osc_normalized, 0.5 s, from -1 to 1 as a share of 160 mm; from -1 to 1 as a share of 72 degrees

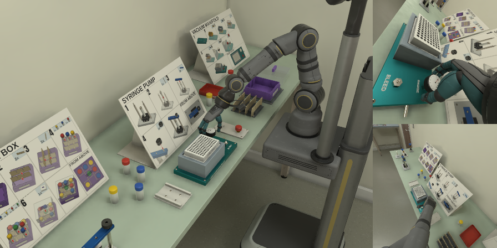R 354 309 63, -1 -1 -100, 55 83 -2, 54, tips 12 6 105, 18 73 106, 3 73 106. Base. Camera -202 1471 974, 41 -72 -56, -87 -50 -1

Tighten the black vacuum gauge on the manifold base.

[0.000, -0.015, 0.011, 0.004, 0.000, 0.735, -0.36, 0.000, 0.000, 0.000, 0.000, 0.000, 0.000, 0.000, 0.000, 0.000, 0.000, 0.000, 0.000]
